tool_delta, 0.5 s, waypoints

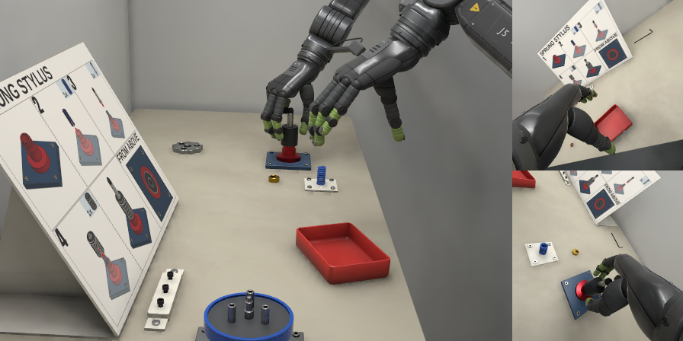R 78 359 1285, 1 100 0, -83 0 -56, 48, tips 16 16 124, 23 78 125, 6 79 125, -10 40 66, -22 39 60. L 148 252 896, 0 100 0, 99 0 11, 96, tips 15 12 123, 21 -106 124, 4 -106 125, -13 -107 122, -28 -104 102. Base. Camera 427, 1 33 94, 100 -3 0

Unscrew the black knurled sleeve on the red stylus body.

R499502499499500585501t500500500i500500500m500500500r500500500l501500499 L500500500500500500500 B500500500
